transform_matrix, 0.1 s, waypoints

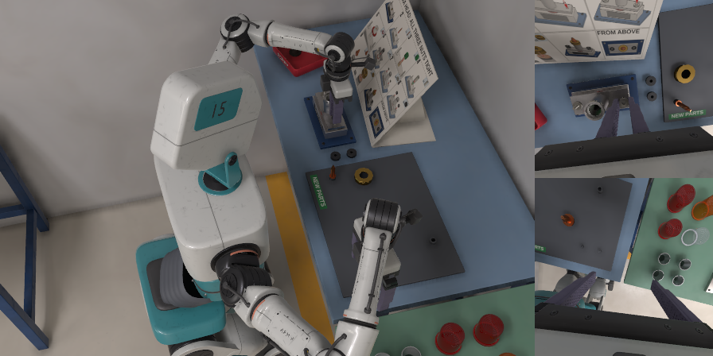R 320 -300 173, 0 0 -100, 0 -100 0, 128. L 466 252 82, 0 -1 -100, -12 -99 0, 22. Base. Camera -43 -844 1425, 15 57 -81, 95 -32 -4
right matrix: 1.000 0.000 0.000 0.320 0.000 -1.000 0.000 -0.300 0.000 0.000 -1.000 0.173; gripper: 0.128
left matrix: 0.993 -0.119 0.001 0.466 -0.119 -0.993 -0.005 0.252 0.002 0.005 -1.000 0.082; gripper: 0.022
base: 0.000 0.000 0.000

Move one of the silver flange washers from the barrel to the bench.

right matrix: 1.000 0.000 0.000 0.319 0.000 -1.000 0.000 -0.300 0.000 0.000 -1.000 0.173
left matrix: 0.993 -0.122 -0.002 0.447 -0.122 -0.993 -0.002 0.227 -0.001 0.002 -1.000 0.092; gripper: 0.014
